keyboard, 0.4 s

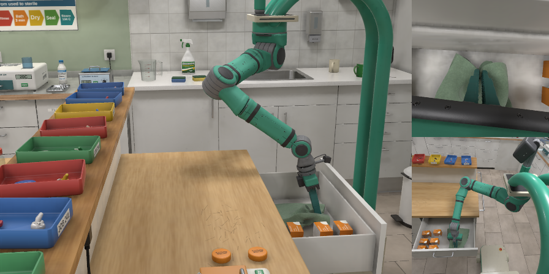R 422 811 1641, 27 96 -2, -2 -1 -100, 7. Camera 1507, 0 29 96, 100 1 0

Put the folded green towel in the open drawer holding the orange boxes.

> a6 r41 s2 i1
